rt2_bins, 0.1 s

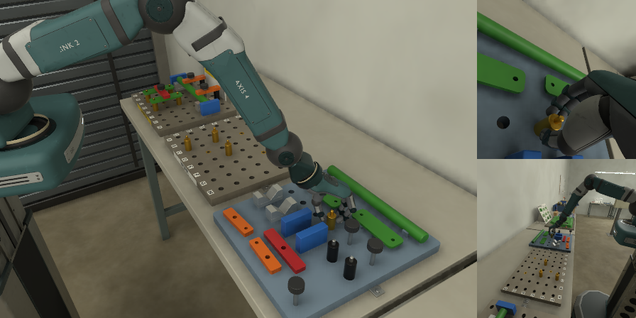R 687 -96 908, 0 0 -100, 98 -17 0, 18, tips 15 32 123, 23 65 125, 6 65 124. Base. Camera 370 -730 1529, 14 83 -54, 98 -20 -6

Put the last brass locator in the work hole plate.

0 128 128 128 128 128 128 194 128 125 128 128 132 127 128 127 128 128 128 128
